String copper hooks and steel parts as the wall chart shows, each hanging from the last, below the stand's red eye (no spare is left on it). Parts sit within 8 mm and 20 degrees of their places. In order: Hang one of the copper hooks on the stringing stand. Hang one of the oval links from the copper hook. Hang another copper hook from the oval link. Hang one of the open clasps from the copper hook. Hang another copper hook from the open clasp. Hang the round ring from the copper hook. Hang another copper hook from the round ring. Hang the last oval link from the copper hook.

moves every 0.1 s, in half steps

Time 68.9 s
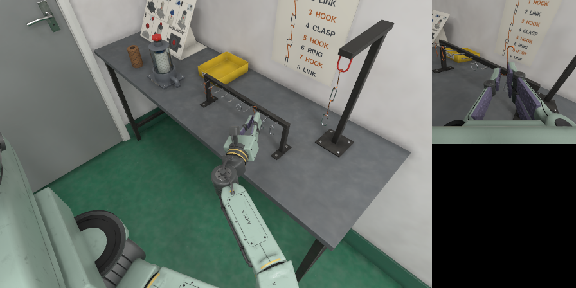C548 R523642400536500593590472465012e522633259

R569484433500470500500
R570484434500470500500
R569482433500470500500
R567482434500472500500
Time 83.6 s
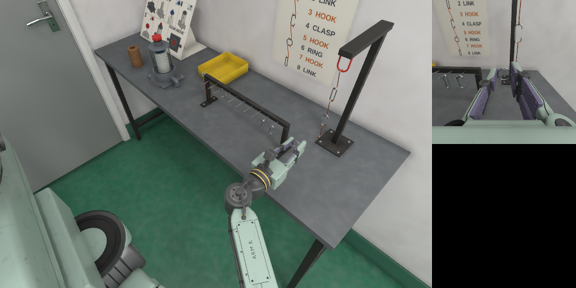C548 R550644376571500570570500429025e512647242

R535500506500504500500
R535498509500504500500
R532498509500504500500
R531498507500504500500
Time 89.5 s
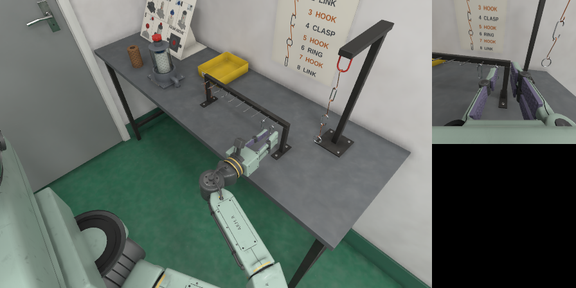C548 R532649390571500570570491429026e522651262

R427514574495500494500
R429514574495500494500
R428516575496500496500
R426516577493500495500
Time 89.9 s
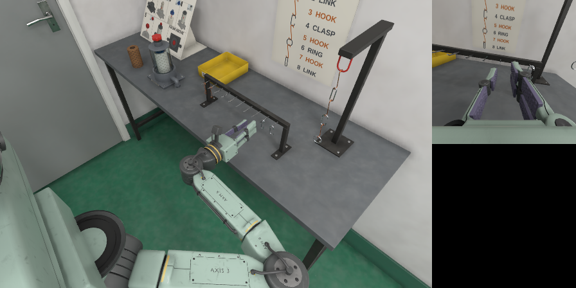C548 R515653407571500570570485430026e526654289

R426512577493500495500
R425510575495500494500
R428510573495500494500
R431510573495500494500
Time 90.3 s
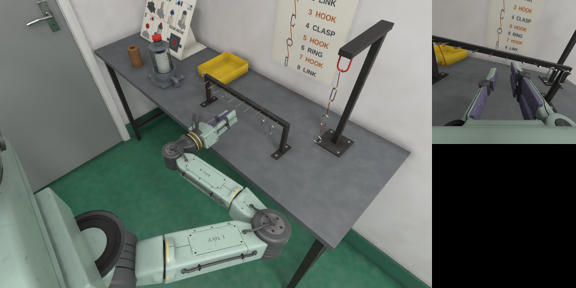C548 R500655423571500570568479430026e523656315

R441512569496500496500
R453514564497502497500
R459516559
R457518560497502497500
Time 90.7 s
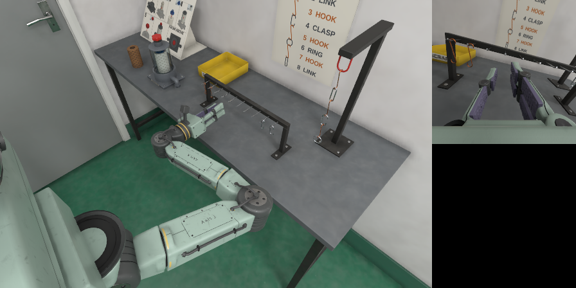C548 R490658437572500569567476430026e515658334

R456518558497504497500
R456514558497504497500
R459512556
R463512552497502500500
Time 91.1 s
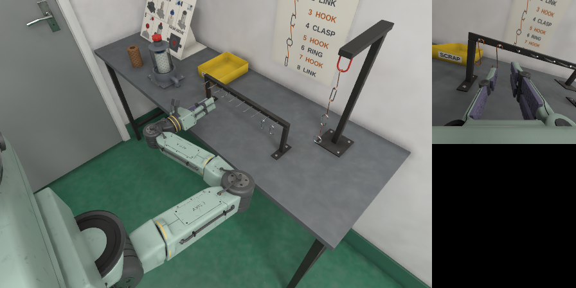C548 R481661449574500567564473428026e505659348

R482510537
R500504521499500499500
R515500511
R516500509
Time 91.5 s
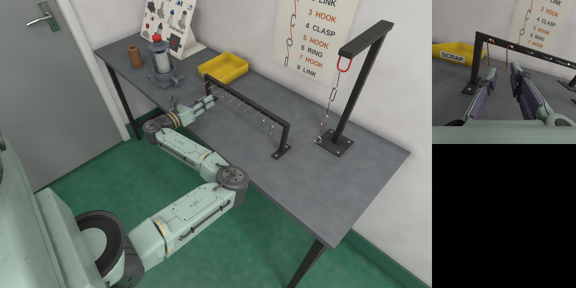C548 R482662454575500566564472428026e502659352

R515500511
R512500511
R514500512
R512500511
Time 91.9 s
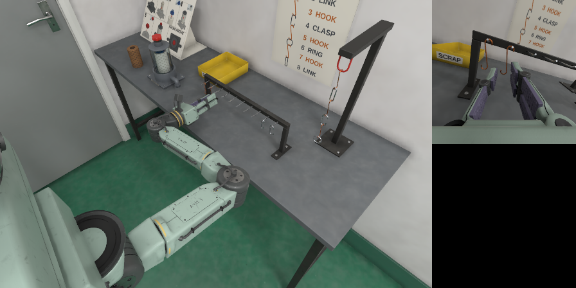C548 R484662456575500566564472428026e502659351

R507500507
hold
R500500500
hold
R500500500500500500483
hold
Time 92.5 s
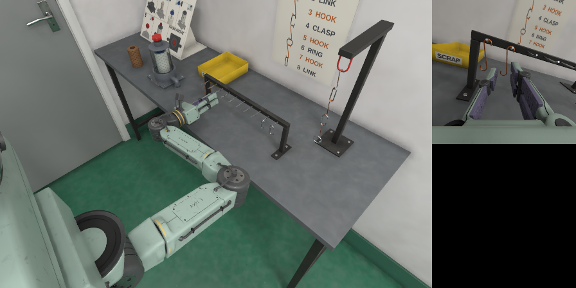C548 R485662457575500566564472428026e502659351

hold
hold
hold
hold
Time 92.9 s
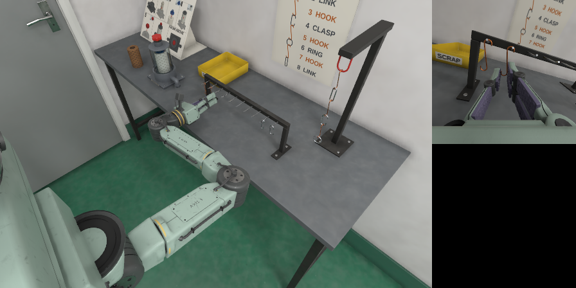C548 R485662457575500566564472428012e502659351

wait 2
R500498500
R500494500
R500492500
R500492500
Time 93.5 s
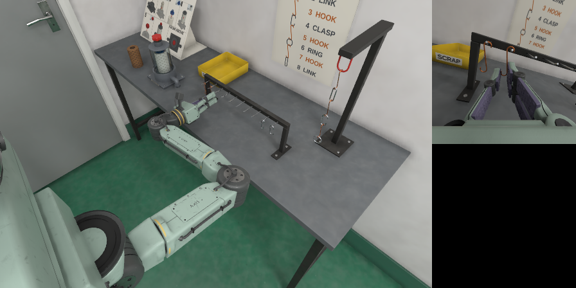C548 R485661457575500566564472428012e502658351

R493496493
R485498486
R481500482
R480500483
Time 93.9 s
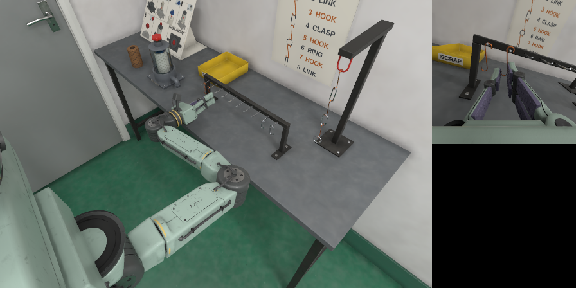C548 R483661455575500567564472428012e502658351

R480500483
R485500481
R512496462500496500500
R539490441500490500500
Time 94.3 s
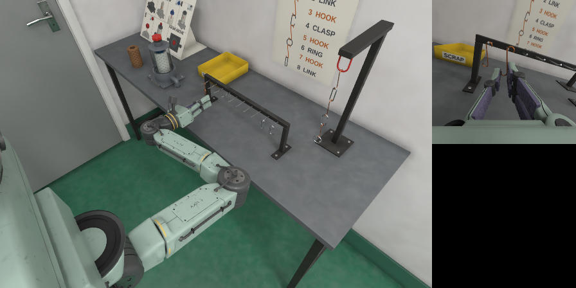C548 R480661451574500567564472429012e504659349

R556484431500488500500
R559484434500488500500
R559484434500488500500
R556482431500490500500
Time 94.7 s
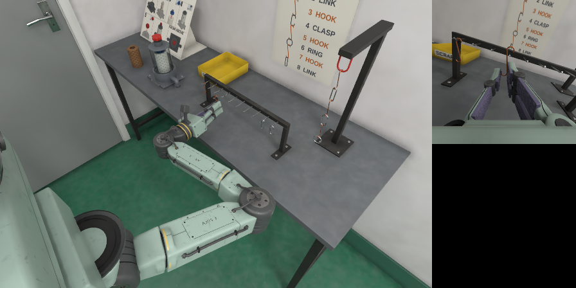C548 R491658437568500573570472434012e518656329

R558484429500490500500
R559486428500488500500
R560492430500482500500
R560496432500478500500
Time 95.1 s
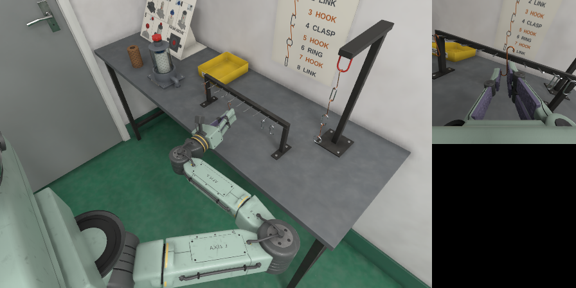C548 R502655422561500579576472441012e526652303

R563500433500476500500
R560502432500474500500
R558500432500474500500
R562498428500474500500
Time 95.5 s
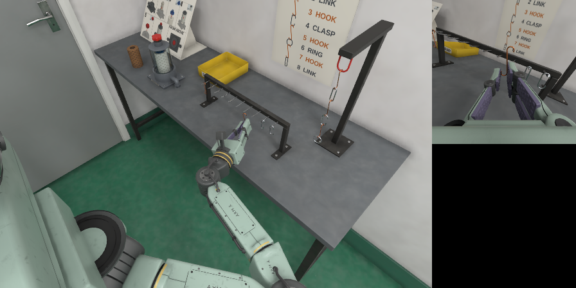C548 R515655408547500588585472455012e525645268

R562498428500474500500
R562500428500474500500
R560500430500474500500
R560500432500474500500
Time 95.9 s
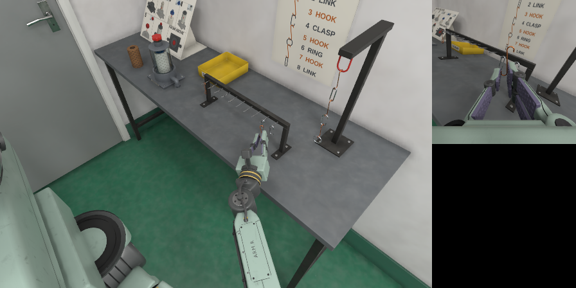C548 R529654391528500596592472473012e512645242

R563500433500472500500
R562500437500472500500
R550504460500472500500
R537506488500470500500
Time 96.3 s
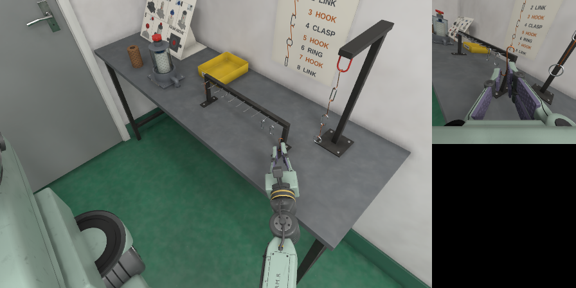C548 R541654378508500600596472492012e502657233

R531508502500468500500
R530508503500468500500e529520547
R534506502500468500500
R533506500500470500500
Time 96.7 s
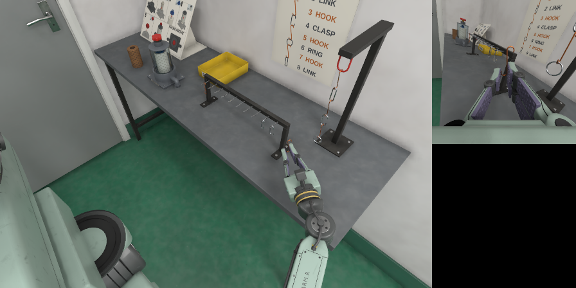C548 R548656378485500599595472515012e508663242

R535506501500470500500
R534506502500468500500
R534506502500468500500
R533506500500468500500
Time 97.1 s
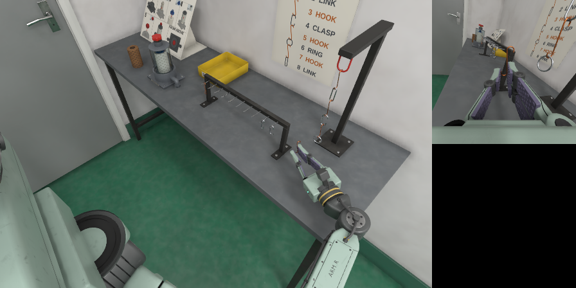C548 R554657378465500594590472533012e516662256

R535506501500470500500
R534506502500470500500
R534508502500470500500
R532504503499470499500
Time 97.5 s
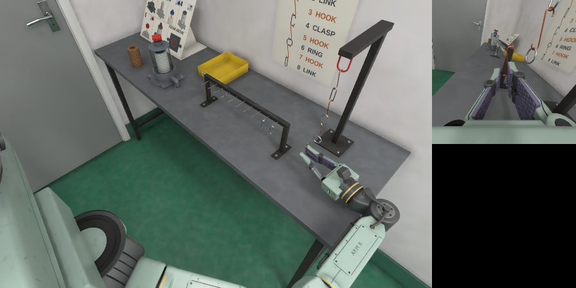C548 R563659378443499582579472555012e524657275

R518502502499482499500
hold
R501500499
R501500501500500500500
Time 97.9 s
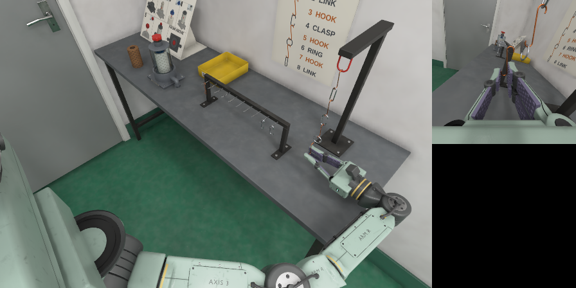C548 R565659378437500577574472561012e526654285

hold
hold
R508502506
R516504512
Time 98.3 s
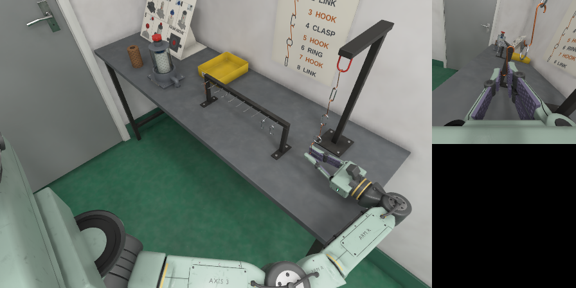C548 R566659378436500577574472561012e526653287

R516502512
R512500511
R511500509
R512502511
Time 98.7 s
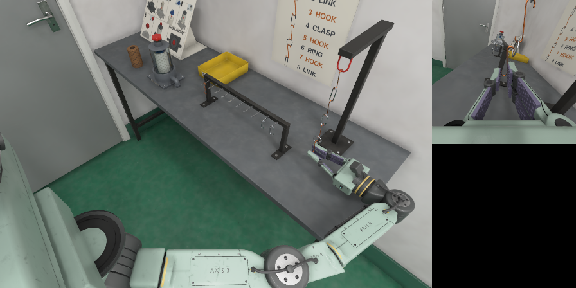C548 R569659380436500577574472561012e527652294

R507504507
R501508504
R499510501
R500510500
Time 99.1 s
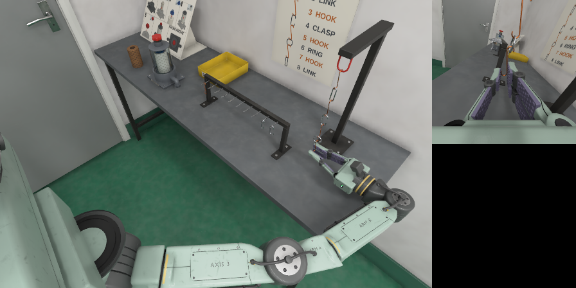C548 R570661382436500577574472561012e527652298

R500506500
hold
hold
hold
R501504499
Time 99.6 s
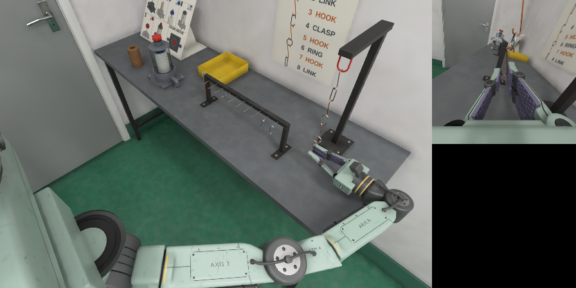C548 R570661382436500577574472561012e527652298

hold
R500504500
hold
hold
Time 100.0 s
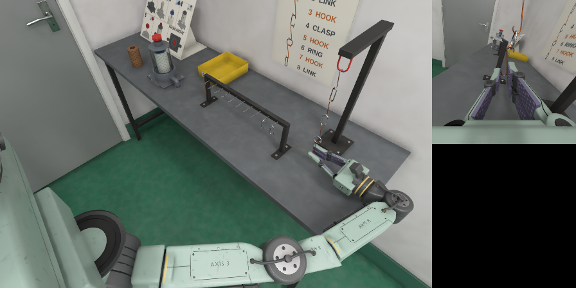C548 R570662382436500577574472561012e526652298

R500500500500500500514
hold
hold
hold
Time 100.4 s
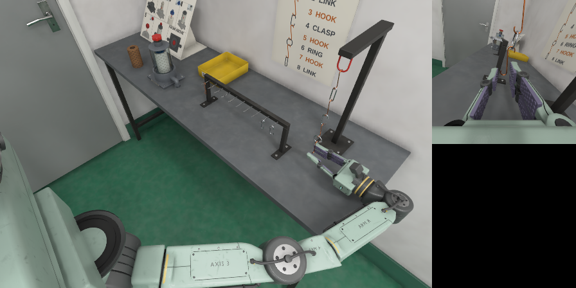C548 R570662382436500577574472561026e527652298

hold
hold
R504500496
R508500491
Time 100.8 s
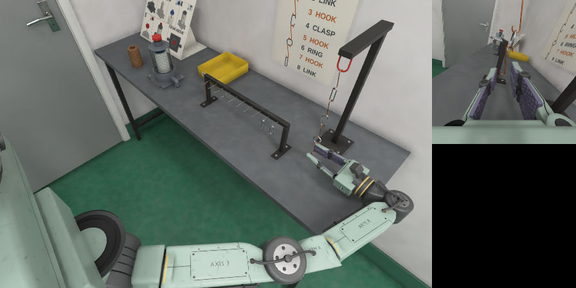C548 R570662381436500577574472561026e526652299

R511500488
R512500489
R512500489
R509500489499500501500
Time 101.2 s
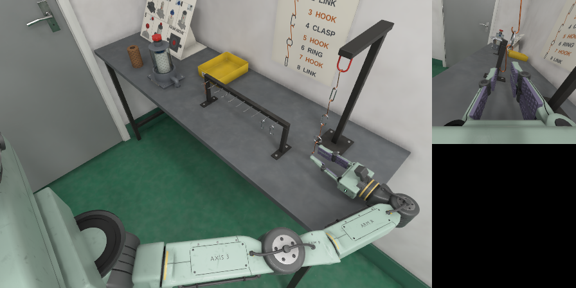C548 R572662379436500577574472561026e526650304

R505500488496506504500
R499500487495512507500
R498500483495518510500
R498500483495520510500e492520395
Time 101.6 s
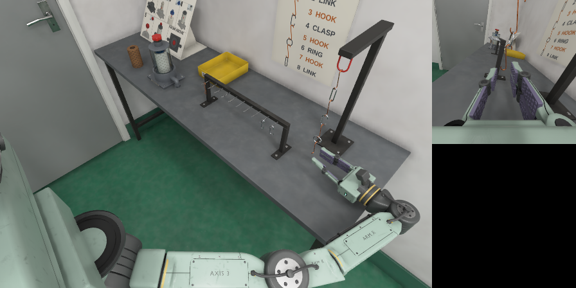C548 R573662376442500582580477556026e526654289

R498500483492520510500
R498500483491522511500
R499500487494518508500
hold
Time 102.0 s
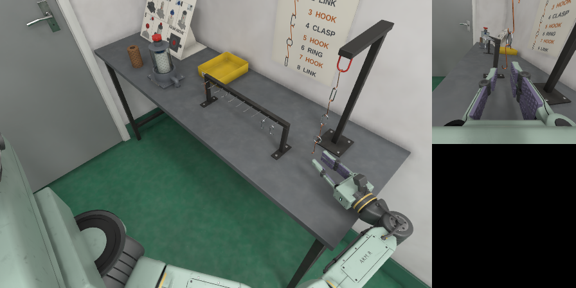C548 R573662373455500589588485545026e523656272

R499500499
hold
hold
R487496498497514503492
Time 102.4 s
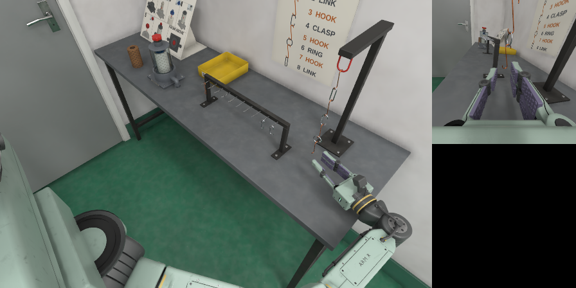C548 R572662373456501590589486544026e523657271

R472492496496526504500
R464490490496532504500
R462492491496532504500
R462492491496532504500
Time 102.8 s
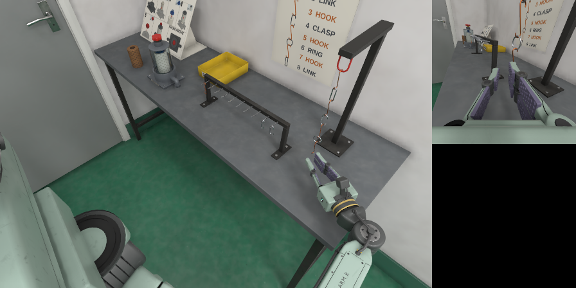C548 R565660372478503597597490523018e515660252

R462490491494532503500
R462490491494532503500
R462492491496530504500
R464492492496530504500
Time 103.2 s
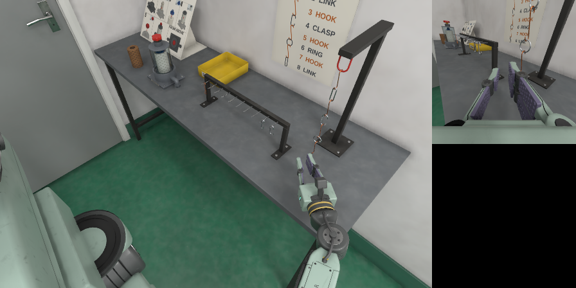C548 R557658370501507600600493500018e505657236

R465492491494532503500
R462490491494532503500
R461490495496532504500
R458492519496532504500
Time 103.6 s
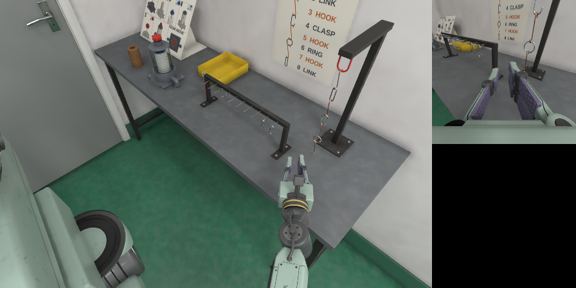C548 R549656369524511597597495476018e500644227

R449496545497532505500e534390529
R447496561497532505500e553392562
R448496562495534507500e562400593
R447494558495536507500e563416610
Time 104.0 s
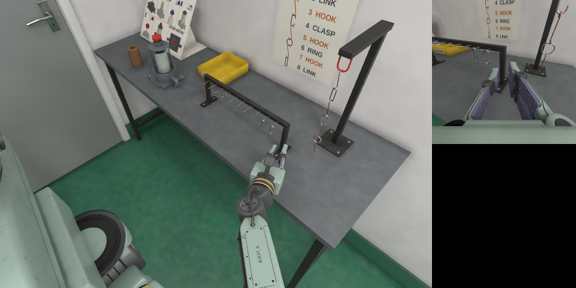C548 R538655381545515588589498454018e509621238

R444494558497536505500
R444494558497534505500
R449496557496532504500
R463498549496526504500
